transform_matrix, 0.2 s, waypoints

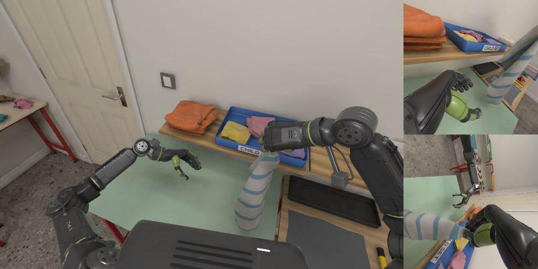R 477 -28 512, 55 18 -82, -31 95 0, 0, tips 19 39 124, 21 56 126, 4 49 126, -12 47 121, -27 49 109. L 470 225 282, -28 -77 -58, -94 34 0, 55, tips 15 -12 125, 21 -82 125, 4 -81 125, -12 -82 121, -27 -84 109. Base. Camera 29 4 923, 69 28 -67, 38 -93 0
right matrix: -0.774 -0.313 0.550 0.477 -0.257 0.950 0.179 -0.028 -0.578 -0.003 -0.816 0.512; gripper: 0.000; thumb: 0.019 0.039 0.124; index: 0.021 0.056 0.126; middle: 0.004 0.049 0.126; ring: -0.012 0.047 0.121; little: -0.027 0.049 0.109
left matrix: -0.197 -0.939 -0.283 0.470 -0.540 0.345 -0.767 0.225 0.818 0.002 -0.575 0.282; gripper: 0.055; thumb: 0.015 -0.012 0.125; index: 0.021 -0.082 0.125; middle: 0.004 -0.081 0.125; ring: -0.012 -0.082 0.121; little: -0.027 -0.084 0.109
base: 0.000 0.000 0.000

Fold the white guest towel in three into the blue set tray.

right thumb: 0.017 0.060 0.115; index: 0.020 0.042 0.121; middle: 0.004 0.042 0.122; little: -0.028 0.049 0.109
left matrix: -0.197 -0.939 -0.283 0.469 -0.540 0.345 -0.768 0.225 0.818 0.002 -0.575 0.282; thumb: 0.015 -0.012 0.124; ring: -0.012 -0.081 0.122
